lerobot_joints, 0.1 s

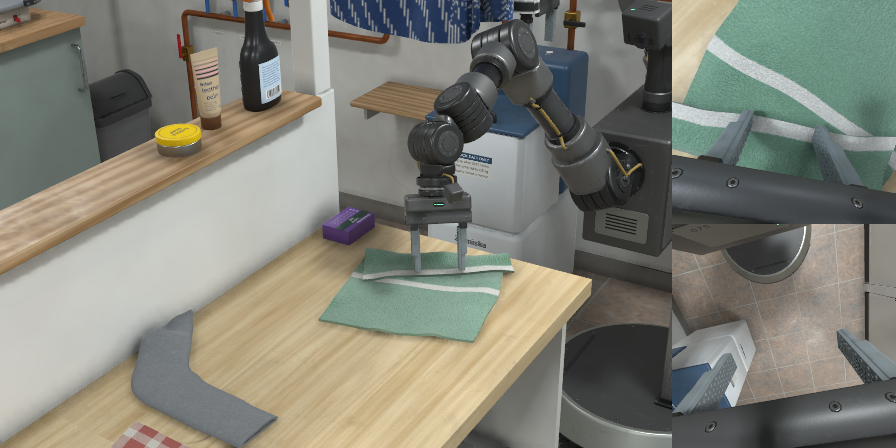R joints 159 -6 -121 67 66 106 -57, 312 51 207, 0 0 -100, 0 100 0, 110. L joints 155 22 87 89 26 52 59, 158 775 27, -18 25 -95, 81 58 0, 65. Torso joints 369. Camera -604 2133 879, 52 -73 -44, -82 -57 -4
{"right_j1.pos": 159.0, "right_j2.pos": -5.8, "right_j3.pos": -121.3, "right_j4.pos": 67.2, "right_j5.pos": 66.0, "right_j6.pos": 106.3, "right_j7.pos": -57.3, "right_grip.pos": 100, "left_j1.pos": 154.8, "left_j2.pos": 21.6, "left_j3.pos": 86.6, "left_j4.pos": 89.1, "left_j5.pos": 26.5, "left_j6.pos": 52.1, "left_j7.pos": 59.3, "left_grip.pos": 59, "t1.pos": 368.7}

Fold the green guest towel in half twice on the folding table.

{"right_j1.pos": 159.0, "right_j2.pos": -5.8, "right_j3.pos": -121.3, "right_j4.pos": 67.2, "right_j5.pos": 66.0, "right_j6.pos": 106.3, "right_j7.pos": -57.3, "right_grip.pos": 100, "left_j1.pos": 154.8, "left_j2.pos": 21.6, "left_j3.pos": 86.7, "left_j4.pos": 89.2, "left_j5.pos": 26.5, "left_j6.pos": 51.9, "left_j7.pos": 59.3, "left_grip.pos": 59, "t1.pos": 368.6}
